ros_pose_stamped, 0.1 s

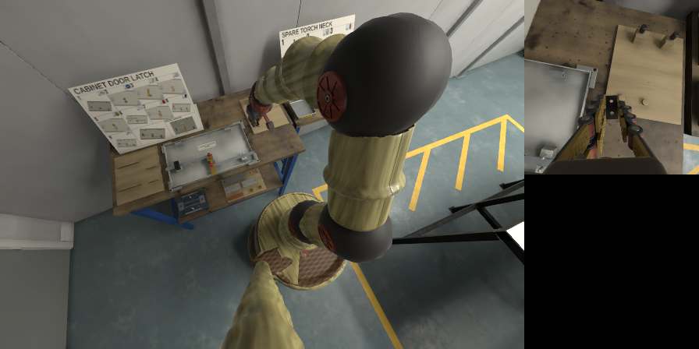R 543 -54 102, 41 -5 -91, 12 -99 11, 19. Base. Camera 28 166 755, 35 -18 -92, -44 -90 0
pose: {position: {x: 0.5435, y: -0.0536, z: 0.1021}, orientation: {x: 0.974, y: 0.070, z: 0.209, w: 0.043}}
gripper: {position: 0.0188}
base: {forward: 0.0000, left: 0.0000, turn_left: 0.000}

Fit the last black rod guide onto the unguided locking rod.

pose: {position: {x: 0.4983, y: -0.0059, z: 0.0988}, orientation: {x: 0.978, y: 0.026, z: 0.205, w: 0.020}}
gripper: {position: 0.0090}
base: {forward: -0.0001, left: -0.0002, turn_left: 0.000}
